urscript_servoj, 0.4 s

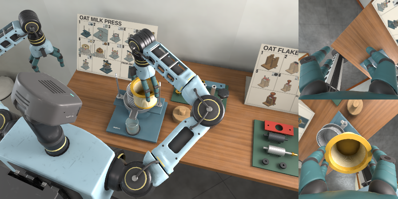R joints 109 32 -83 97 -72 105 16, 437 -95 284, -1 -1 -100, -61 -79 1, 100, tips 19 -58 132, 19 59 132, -19 59 132, -19 -59 132. L joints 110 74 -85 111 -75 111 3, 401 329 270, 0 0 -100, 79 -61 0, 84, tips 18 50 131, 19 -50 131, -19 -50 131, -19 50 131. Torso joints 693. Base. Camera -166 -380 1083, 55 24 -80, 38 -92 -2
servoj([1.8942, 0.5558, -1.4528, 1.6987, -1.2536, 1.8267, 0.2853]) # right
rq_move(26) # right
set_thumb([0.019, -0.058, 0.132]) # right
set_index([0.019, 0.059, 0.132]) # right
set_middle([-0.019, 0.059, 0.132]) # right
set_ring([-0.019, -0.059, 0.132]) # right
servoj([1.9234, 1.2851, -1.4837, 1.9448, -1.3144, 1.9288, 0.0476]) # left
rq_move(64) # left
set_thumb([0.018, 0.050, 0.131]) # left
set_index([0.019, -0.050, 0.131]) # left
set_middle([-0.019, -0.050, 0.131]) # left
set_ring([-0.019, 0.050, 0.131]) # left
set_torso([0.693])
set_base([0.000, 0.000, 0.0000])

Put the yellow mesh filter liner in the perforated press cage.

servoj([1.8746, 0.2924, -1.4967, 1.3410, -1.3223, 1.7893, 0.1731]) # right
rq_move(60) # right
set_thumb([0.019, -0.047, 0.133]) # right
set_index([0.019, 0.041, 0.135]) # right
set_middle([-0.019, 0.041, 0.134]) # right
set_ring([-0.019, -0.042, 0.135]) # right
servoj([1.9250, 1.2861, -1.4821, 1.9478, -1.3111, 1.9298, 0.0507]) # left
set_index([0.019, -0.050, 0.132]) # left
set_base([0.000, 0.000, -0.0001])
